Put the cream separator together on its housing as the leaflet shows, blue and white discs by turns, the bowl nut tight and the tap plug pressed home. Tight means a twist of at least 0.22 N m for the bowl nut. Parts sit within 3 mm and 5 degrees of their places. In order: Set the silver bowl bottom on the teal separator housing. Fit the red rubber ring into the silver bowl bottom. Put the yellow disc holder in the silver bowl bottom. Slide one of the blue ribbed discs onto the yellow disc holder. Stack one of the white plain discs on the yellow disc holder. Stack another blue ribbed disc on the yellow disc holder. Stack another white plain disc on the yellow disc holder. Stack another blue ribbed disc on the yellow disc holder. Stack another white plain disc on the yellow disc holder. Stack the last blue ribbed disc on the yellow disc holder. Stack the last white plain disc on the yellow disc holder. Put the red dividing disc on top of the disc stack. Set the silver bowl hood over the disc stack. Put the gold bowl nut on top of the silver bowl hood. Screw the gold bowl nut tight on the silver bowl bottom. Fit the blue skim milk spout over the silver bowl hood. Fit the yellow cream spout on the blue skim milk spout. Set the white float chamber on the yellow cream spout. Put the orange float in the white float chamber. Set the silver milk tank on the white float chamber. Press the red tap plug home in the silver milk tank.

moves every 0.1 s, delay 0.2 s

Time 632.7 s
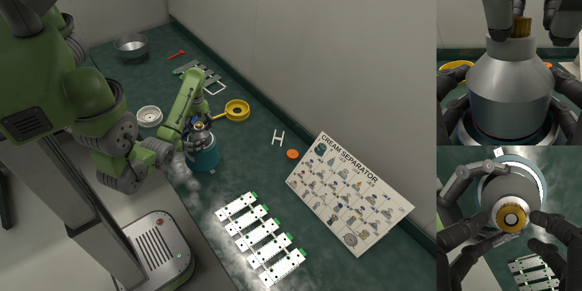C550 R477724460500600500597500526045t518470647i518530646m482530647r482470646e447687394 L476743464589510544544500410082t518548647i518451646m482452647r482548647e352703453

R501499504500481500500
R501499504501481500500
R499499505501481500500
R498500505500480500500
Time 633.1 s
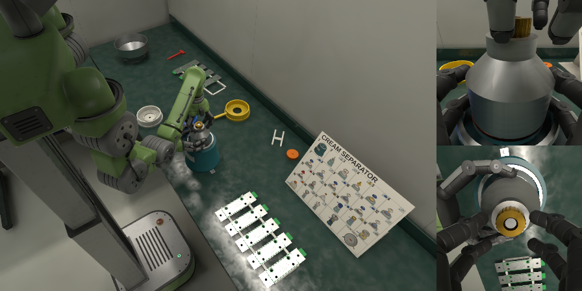C550 R478724462500600500589500545045t518470647i518530646m482530647r482470646e448686396 L476743464589510544544500410082t518548647i518451646m482452647r482548647e352703453

R497500504500480500500
R498499503500479500500e499493501
R498499501501468500500
R499499499501456500500
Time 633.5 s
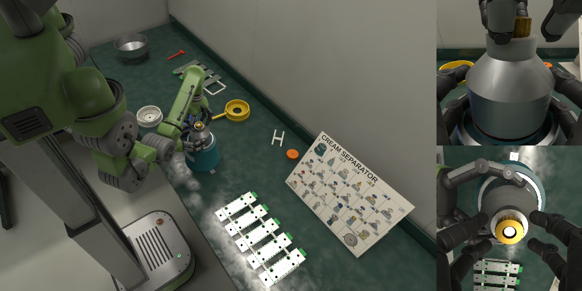C550 R477724464500600500572500569045t518470647i518530646m482530647r482470646e448685397 L476743464589510544544500410082t518548647i518451646m482452647r482548647e352703453

R500499498500450500500
R500499498500448500500
R500500498500448500500
R500500498500448500500
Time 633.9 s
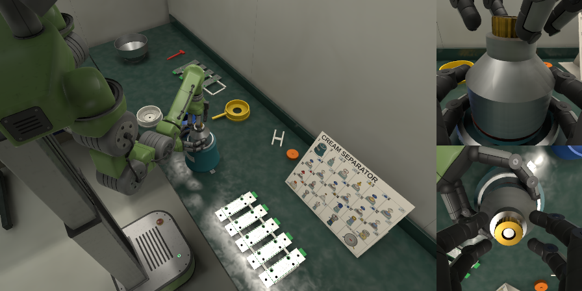C550 R477724465500600500519500598045t518470647i518530646m482530647r482470646e447682397 L476743464589510544544500410082t518548647i518451646m482452647r482548647e352703453

R500500498500448500500e499489497
R499499499500448500500
R499499499500448500500
R500499498501448500500
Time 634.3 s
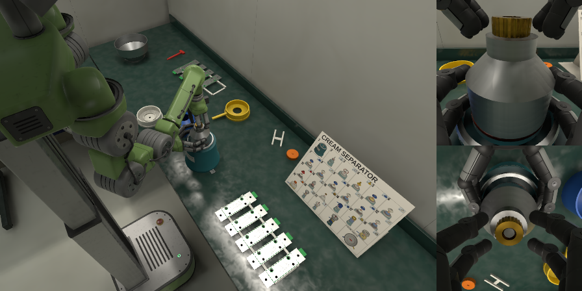C550 R477724465500600500447500585045t518470647i518530646m482530646r482470646e447678396 L476743464589510544544500410082t518548647i518451646m482452647r482548647e352703453

R500499498501448500500
R499500498500448500500
R499499499500448500500
R500499499500448500500e499488499
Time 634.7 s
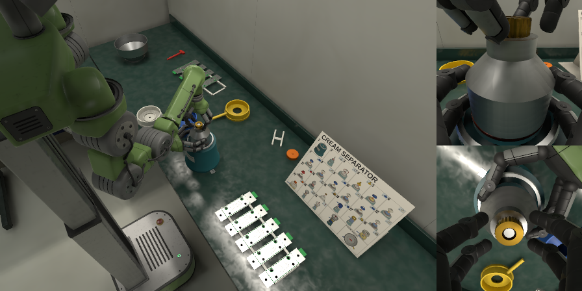C550 R477724465500600500403500526045t518470647i518530646m482530647r482470646e447675395 L476743464589510544544500410082t518548647i518451646m482452647r482548647e352703453

R500499498500448500500
R500499498500448500500e499496499
R500499498500448500500
R500499499501448500500e500501500
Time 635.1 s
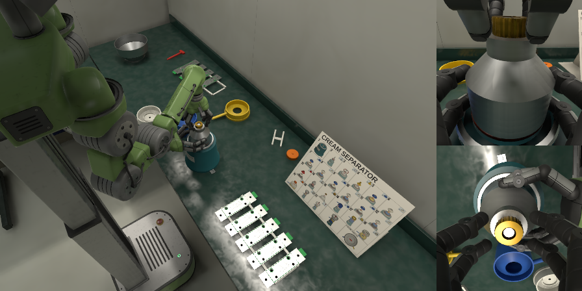C550 R477724465499600500412499453045t518470647i518530646m482530646r482470646e446671395 L476743464589510544544500410082t518548647i518451646m482452647r482548647e352703453

R499499499501448500500
R499499498500448500500e500501500
R500499498500448500500
R500500499500450500500e500502500
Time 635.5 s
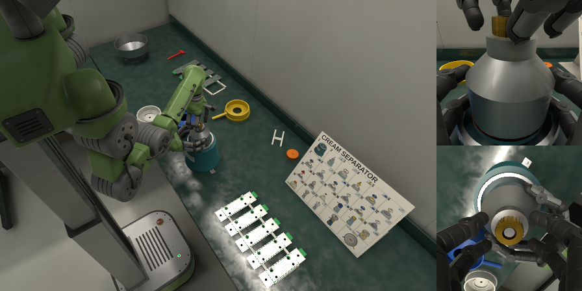C550 R476724465500600500467500406045t518470647i518530646m482530647r482470646e446670394 L476743464589510544544500410082t518548647i518451646m482452647r482548647e352704453

R498499498501461500500 Le502496500
R495499497500473500500e498501497
R495499496500479500500
R495501495500481500500e497507497
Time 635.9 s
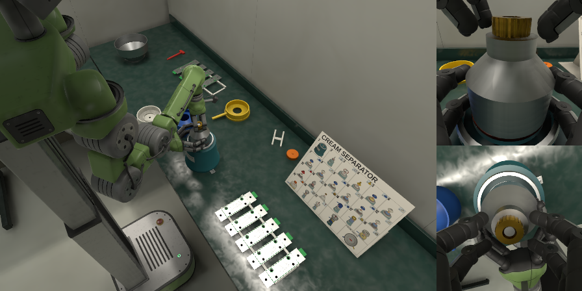C550 R476724465500600500529500404045t518470647i518530646m482530647r482470646e446670394 L476742464589510544544500410082t518549647i518451646m482452647r482548647e352704453

R496499495501481500500 Le501498500
R496500494500481500500e498505496
R497499494500481500500
R497501493500482500500
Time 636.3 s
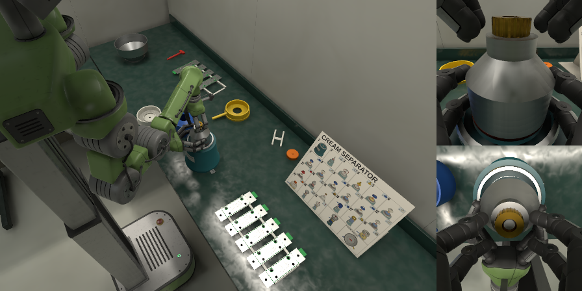C550 R474724463500600500555500416045t518470647i518530646m482530647r482470646e445671393 L476742464589510544544500410082t518549647i518451646m482452647r482548647e352704453

R498499496500489500500
R498500497500496500500
hold
hold
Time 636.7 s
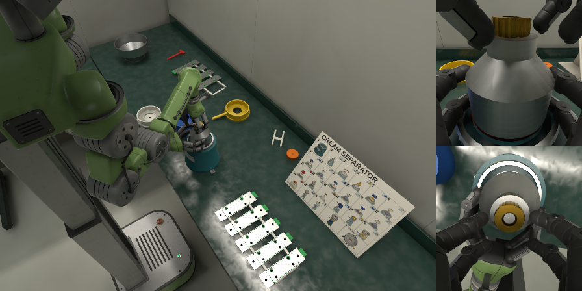C550 R473724461500600500571500429045t518470647i518530646m482530646r482470646e444672391 L476743464589510544544500410082t518549647i518451646m482452647r482548647e352704453

R501501499t500503500i500497500m500497500r500503500
R501501498t500505500i500495500m500495500r500505500
Rt500505500
Rt500505500i500495500m500495500r500505500
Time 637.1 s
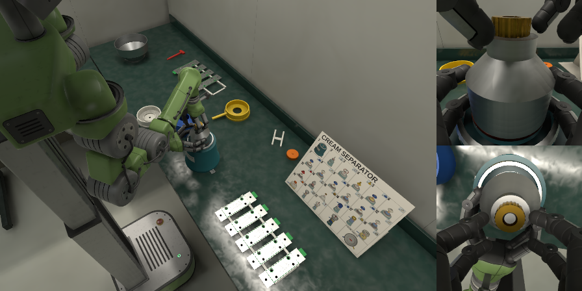C550 R473724462500600500571500429042t518471647i518529646m482529646r482472646e444672391 L476743464589510544544500410082t518549647i518451646m482452647r482548647e352704453

Rt500505500i500495500m500495500r500505500
Rt500505500i500495500m500495500r500505500
Rt501500500i500500501m500495500r500505500
Rt500499500i500501500m500495500r500505500
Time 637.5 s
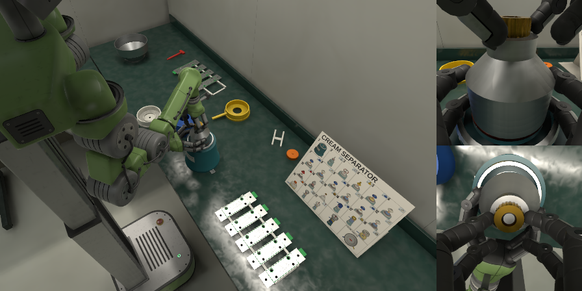C550 R473724461500600500571500429031t518477647i518524647m482522646r482478646e444672391 L476743464589510544544500410082t518549647i518451646m482452647r482548647e352704453

Rm500495500r500505500
Rm500495500r500505500
Rm500495500r500505500 L500501498
Rm500495500r500505500
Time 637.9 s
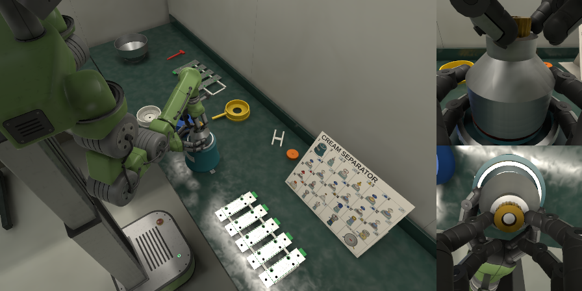C550 R473724461500600500571500429033t518476647i518524647m482517647r482484646e444672391 L476743464589510544544500410082t518549647i518451646m482452647r482548647e352704453

Rm500495500r500505500
Rm500495500r500505500
Rm500495500r500505500
Rm500495500r500505500
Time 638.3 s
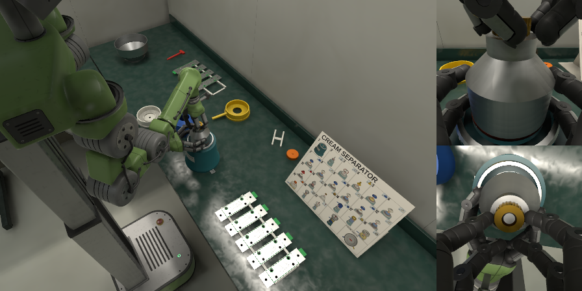C550 R473724461500600500571500429033t518476647i518525647m482511647r482489647e444672391 L476743464589510544544500410082t518549647i518451646m482452647r482548647e352704453

Rt500502500i500499500m500499500r500501500
Rt500509497i500488497m500490495r500510495
R500500499500501500500t500516494i500478492m500481489r500519489e501504501
R500499500500507500500t500520492i500472489m500475485r500525485
R499499501500515500500i500474489r500523486
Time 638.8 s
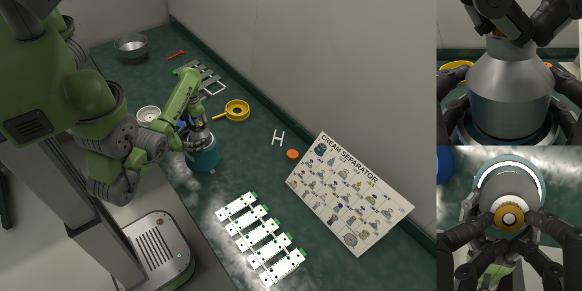C550 R473724461500600500571500429030t518478647i518524647m482507646r482494646e444672391 L476743464589510544544500410082t518549647i518451646m482452647r482548647e352704453

R498499501500519500500m500477487r500523487 L500501498
R498499501500520500500
R499499501500519500500
R499499501501519500500
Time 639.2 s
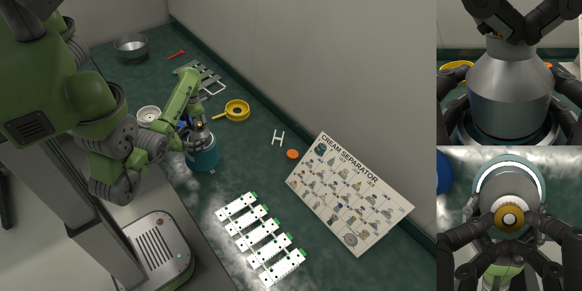C550 R473724462500600499557499418027t518479646i518522646m482505645r482495645e444674392 L476743464589510544544500410082t518549647i518451646m482452647r482548647e352705453

R499499502501519500500
R499499502500520500500
R500499502500520500500
R500499502500518500500
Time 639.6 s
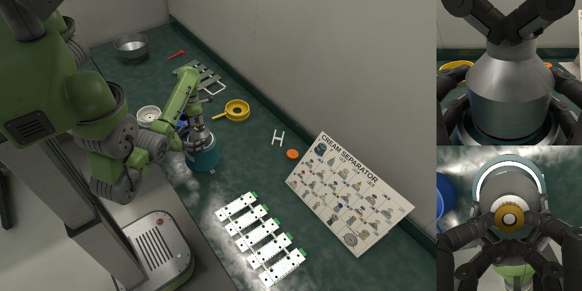C550 R472724463500600500533500405027t518479646i518522646m482505645r482495645e445675393 L476743464589510544544500410082t518549647i518451646m482452647r482548647e352705453

R500498500500511500500
hold
hold
hold
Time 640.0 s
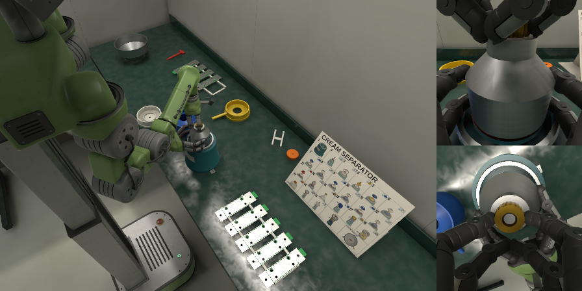C550 R472724464500600499509499400027t518479646i518522646m482505645r482495645e445676394 L476743464589510544544500410082t518549647i518451646m482452647r482548647e352705453

hold
hold
R501497499
hold
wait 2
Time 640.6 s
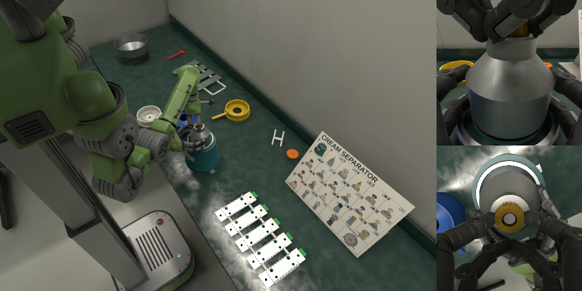C550 R472724464500600499509499400027t518479646i518522646m482505645r482495645e445676394 L476743464589510544544500410082t518549647i518451646m482452647r482548647e352705453

R500497500501508500500
R500498501501516499500
R501498501500519499500
R501498501500519500500
R501497502500520500500
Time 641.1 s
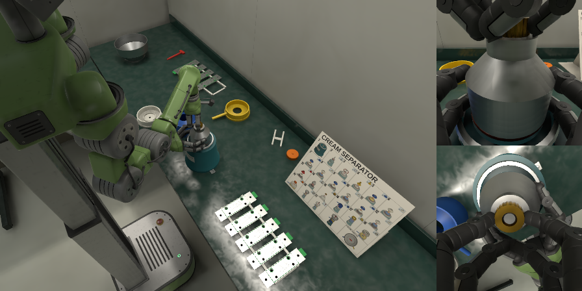C550 R472724465500600500498500400027t518479646i518522646m482505645r482495645e445677394 L476743464589510544544500410082t518549647i518451646m482452647r482548647e352705453

R501497501500520500500
R501497501500519499500
R501497501500519499500
R501498501500519500500
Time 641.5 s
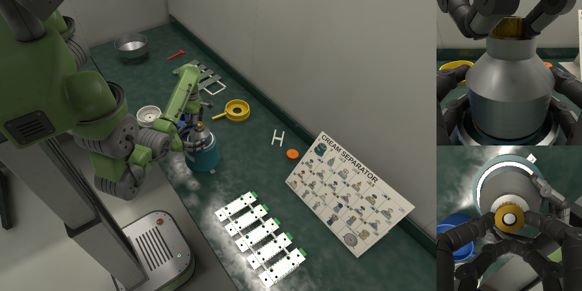C550 R473724466499600500470499404027t518479646i518522646m482505645r482495645e446678396 L476743464589510544544500410082t518549647i518451646m482452647r482548647e352705453

R502498501500518500500
R501498500500512499500
hold
hold
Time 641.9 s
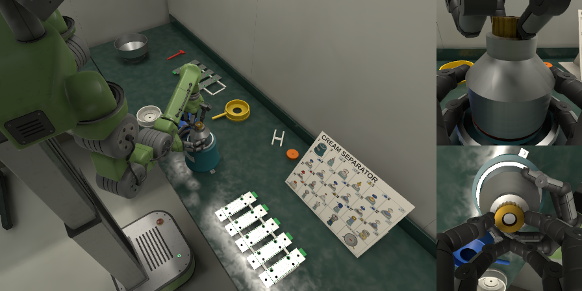C550 R473724467499600499446499416027t518479646i518522646m482505645r482495645e446679397 L476743464589510544544500410082t518549647i518451646m482452647r482548647e352705453

R501498499500507500500
R502498500500515500500
R502498500500519500500
R502497500500520500500
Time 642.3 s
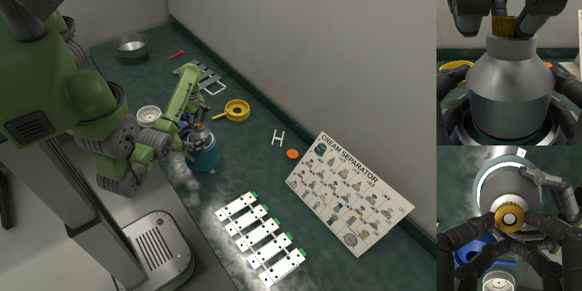C550 R473724468500600500440499420027t518479646i518522646m482505645r482495645e446680398 L476743464589510544544500410082t518549647i518451646m482452647r482548647e352705453

R502497500500520500500
R502497500500519500500
R503497500500519499500
R503497500500519499500
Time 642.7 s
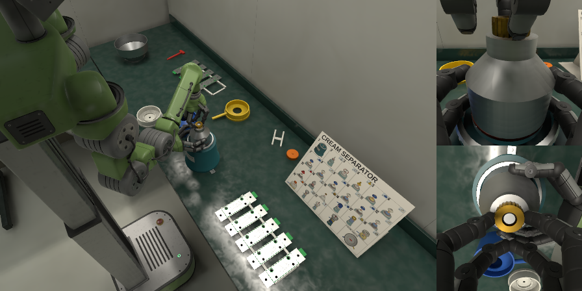C550 R474724468499600500420499440027t518479646i518522646m482505645r482495645e447681399 L476743464589510544544500410082t518549647i518451646m482452647r482548647e352705453

R503498499500520500500
R503497499500518500500
R502497499500511500500
hold
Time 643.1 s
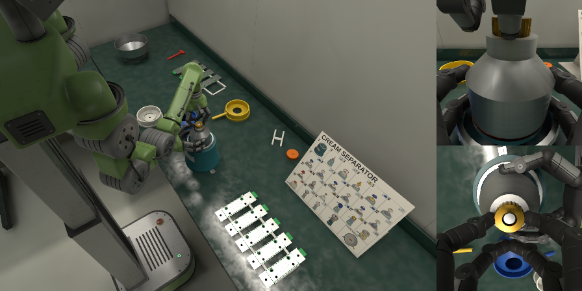C550 R475724469499600500407499464027t518479646i518522646m482505645r482495645e448682400 L476743464589510544544500410082t518549647i518451646m482452647r482548647e352705453

R500497498500501500500
hold
R501498499500501499500
R502498499500508499500
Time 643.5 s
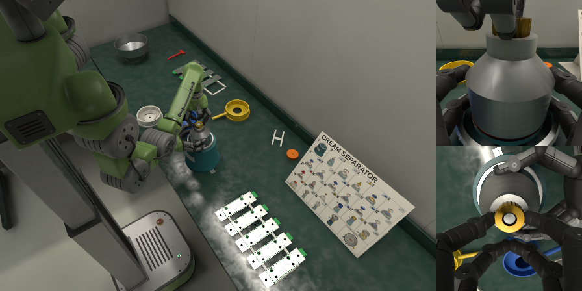C550 R476724469499600500403499474027t518479646i518522646m482505645r482495645e448683400 L476743464589510544544500410082t518549647i518451646m482452647r482548647e352705453

R503497498499515500500t501518493i499473489
R503498498499519500500
R503498499500519500500
R503497498500519500500
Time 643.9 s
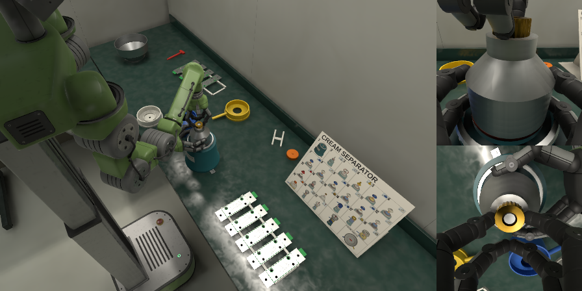C550 R476724469500600500401500485027t518479646i518522646m482505645r482495645e448683401 L476743464589510544544500410082t518549647i518451646m482452647r482548647e352705453

R502501496499518500500 Lt501479499i500532495m500534496r500466495
R502508496499512500500t500495502i500505502m500501501r500499501 Li500531495m500531496r500468495
Rt500501501i500497501m500494498r500507498 Lt501477498i500533495m500535495r500465495
R501508497t500508498i500488497m500485493r500516492
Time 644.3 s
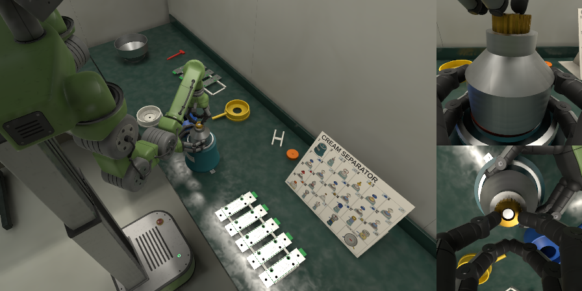C550 R477721469500600500401500512017t519484645i518517644m482506646r482493646e449683402 L475743464589510544544500410083t518551647i518452647m482449646r482550647e352705453

Rt500515494i500477491m500475486r500526485 Lt501479498
Rt500515493i500476490m500474485r500527484 Li500531495m500532496r500467495
Rt500497502i500503502m500499501r500501501 Lm500531496r500468495
Rt500503500i500495499m500493497r500506498 Lt500480498i500532495m500532496r500467495
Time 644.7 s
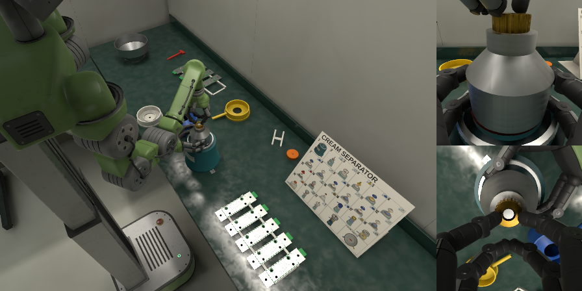C550 R478722470500600500401500516016t519485645i518517645m482505646r482495646e449683402 L475743464589511544544499410080t518549647i518453646m482452646r482548646e352705453

Rt500510497i500484495m500481490r500516492 Lt500480499i500530496m500530497r500469496
Rt500499501i500501501m500495499r500502500 Lt500480499i500528497m500529497r500471497
Rt500500501i500499500m500495498r500503499 Lt501480499i500530496m500531496r500469496
Rt500507497i500488496m500484492r500515493 Lt501480498i500530496r500469496
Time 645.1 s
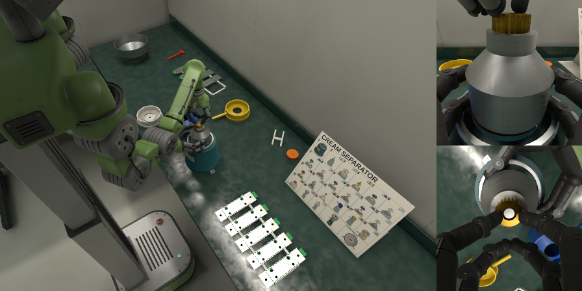C550 R478722470500600500401500516017t519486645i518518645m482506647r482496646e449683402 L475743464589511544544500410080t518549646i518453646m482452646r482548646e352705453

Rt500514494i500478492m500474485r500525486 Lt501479498i500532495m500533496r500466495
Rt500516493i500475490m500472484r500527484 Lt501479498m500534495r500467495
Rm500474485 Lm500532495
Lt501481498i500530496m500531496r500470496
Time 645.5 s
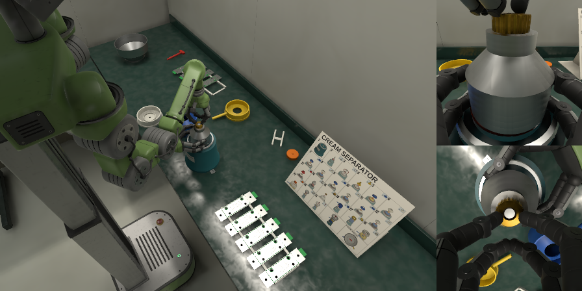C550 R478721470500600500401500516016t518486645i518518645m482505646r482496646e449683402 L475743464589511544544500410079t518548646i518453646m482451646r482548646e352705453

Rm500476486 Lt501481499i500528497m500530497r500470497
Ri500488496r500531482 Lt500481499i500532496m500532497r500468496
R497507497500500501500t500514494i500493498m500480489r500534480 Li500531496m500532497r500468496
R498507497500506501500 Lt501479499i500532496m500534496r500467496
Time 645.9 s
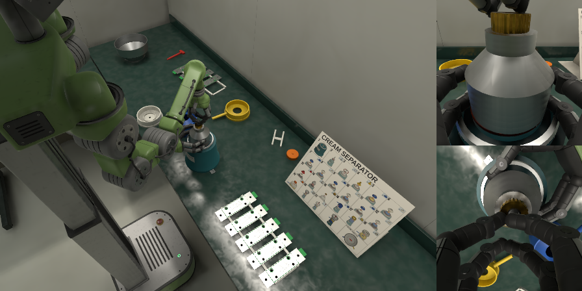C550 R479722469501600500401501516000t518490644i518503639m482499643r482489649e449683402 L475743464589511544544499410083t518550646i518451646m482450646r482549646e352705453

R500508497500514501500t500496502i500514509m500510507r500508497e500502497 Lt501479498i500534495m500534495r500466494
R501508496500519502500i500510509r500510496 Lt501477498i500534495m500536495r500464494
R501508495500520502500i500508507r500509496 Lr500467495
R501508495500520501500i500500503 Li500533495m500534495r500467495
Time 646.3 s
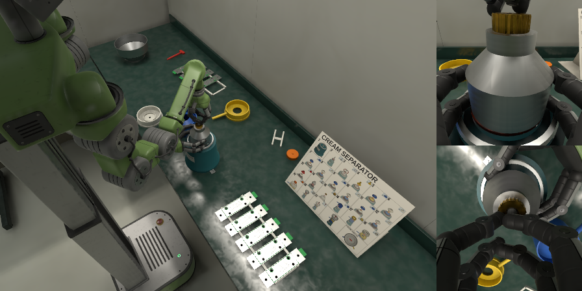C550 R479722469501600500403501525000t518489645i518502639m482492639r482487651e449683402 L475743464589510544544499410079t518548647i518453646m482452646r482547646e352705453

R500508495500518501500i500499502e500503496 Lt500480498i500532495m500533496
R499508496500512501500i500498502 Li500531496r500468496
Rt500501500i500499500m500495498r500508497 Li500530496m500531496r500470496
R498509497t501509497i500491495m500485493r500518491 L502499500t501476499i500537496m500537496r500464496
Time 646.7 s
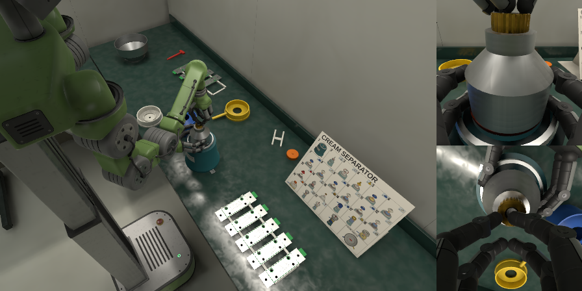C550 R480721469501600500414501550005t518485646i518506646m482506647r482491649e450683402 L475743464589510544544499410080t518549646i518453646m482451646r482548646e352704453

Rt501516494i500482490m500476487r500528485 Lt501475498i500538495m500538495r500463495
Rt501517493i500480488m500473484r500529483 Lr500467494
R498508497500500501500t500515493 Lr500465495
Rt500498501i500505506m500499500r500503499 Lr500464494
